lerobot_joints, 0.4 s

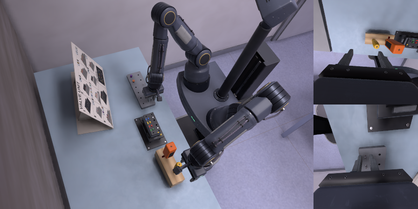R joints -3 38 4 131 -61 26 -24, 330 -160 46, 0 0 -100, 100 -1 0, 22. L joints -37 13 -53 98 -9 69 -12, 408 329 285, 0 0 -100, 0 -100 0, 76. Torso joints 596. Base. Camera 773 490 1349, -30 -40 -86, -90 42 12
{"right_j1.pos": -2.7, "right_j2.pos": 38.1, "right_j3.pos": 4.3, "right_j4.pos": 130.7, "right_j5.pos": -61.1, "right_j6.pos": 26.3, "right_j7.pos": -24.4, "right_grip.pos": 20, "left_j1.pos": -37.0, "left_j2.pos": 13.0, "left_j3.pos": -53.0, "left_j4.pos": 98.3, "left_j5.pos": -9.4, "left_j6.pos": 68.9, "left_j7.pos": -11.9, "left_grip.pos": 69, "t1.pos": 595.7, "forward.pos": 0.0, "left.pos": 0.0, "turn_left.pos": 0.0}

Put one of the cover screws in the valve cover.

{"right_j1.pos": -3.2, "right_j2.pos": 39.1, "right_j3.pos": 3.4, "right_j4.pos": 130.5, "right_j5.pos": -62.3, "right_j6.pos": 25.4, "right_j7.pos": -23.2, "right_grip.pos": 0, "left_j1.pos": -37.0, "left_j2.pos": 13.0, "left_j3.pos": -53.0, "left_j4.pos": 98.3, "left_j5.pos": -9.4, "left_j6.pos": 68.9, "left_j7.pos": -11.9, "left_grip.pos": 69, "t1.pos": 595.7, "forward.pos": -0.1, "left.pos": 0.0, "turn_left.pos": 0.0}
